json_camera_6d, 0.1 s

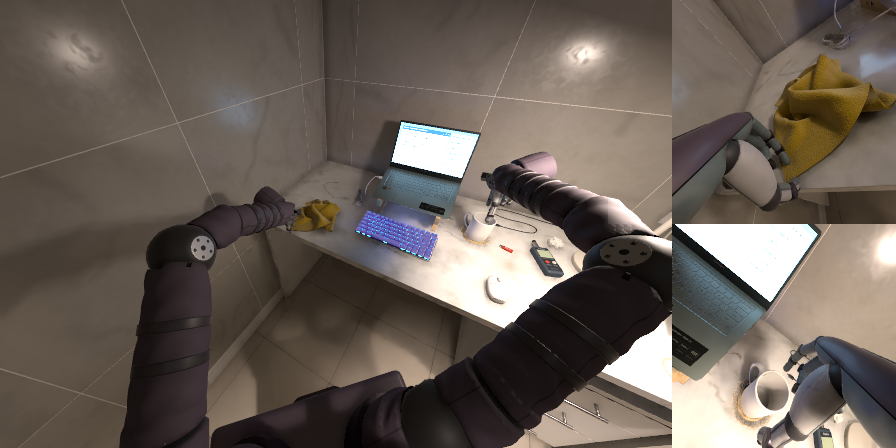R 551 -48 809, 0 74 67, 48 -59 65, 56, tips 15 -6 140, 15 95 141, 7 35 80, -9 32 70, -22 31 63. L -190 12 957, 0 72 69, -12 69 -72, 8, tips 15 -24 139, 15 -60 140, 7 -35 79, -8 -32 70, -22 -32 63. Camera 667, 0 -74 -67
{"right": {"position": [0.551, -0.048, 0.809], "rotation": [-0.879, -0.320, 0.353, 0.477, -0.594, 0.648], "gripper": 0.056, "thumb": [0.015, -0.006, 0.140], "index": [0.015, 0.095, 0.141], "middle": [0.007, 0.035, 0.080], "ring": [-0.009, 0.032, 0.070], "little": [-0.022, 0.031, 0.063]}, "left": {"position": [-0.190, 0.012, 0.957], "rotation": [0.993, 0.080, -0.086, -0.118, 0.687, -0.717], "gripper": 0.008, "thumb": [0.015, -0.024, 0.139], "index": [0.015, -0.060, 0.140], "middle": [0.007, -0.035, 0.079], "ring": [-0.008, -0.032, 0.070], "little": [-0.022, -0.032, 0.063]}}

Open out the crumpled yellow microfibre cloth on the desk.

{"right": {"position": [0.491, -0.038, 0.798], "rotation": [-0.909, -0.279, 0.309, 0.417, -0.613, 0.671], "gripper": 0.040, "thumb": [0.015, 0.005, 0.140], "index": [0.015, 0.083, 0.141], "middle": [0.007, 0.035, 0.080], "ring": [-0.009, 0.032, 0.070], "little": [-0.022, 0.031, 0.063]}, "left": {"position": [-0.190, 0.012, 0.961], "rotation": [0.993, 0.079, -0.086, -0.117, 0.684, -0.720], "gripper": 0.003, "thumb": [0.015, -0.026, 0.139], "index": [0.015, -0.054, 0.140], "middle": [0.006, -0.035, 0.080], "ring": [-0.008, -0.032, 0.070], "little": [-0.022, -0.032, 0.063]}}
